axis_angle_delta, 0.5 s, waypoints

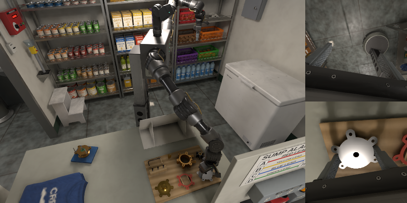R 456 -658 27, 0 0 -100, -79 -61 1, 80. L 370 519 481, 0 0 -100, 0 -100 0, 110. Base. Camera 254 -1207 1023, -16 76 -63, 98 18 -4

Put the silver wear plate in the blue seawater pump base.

right position: -0.1 0.0 3.9; rotation: -0.01 -0.08 1.00 0.3; gripper: 7.0
base: 0.0 0.0 0.0
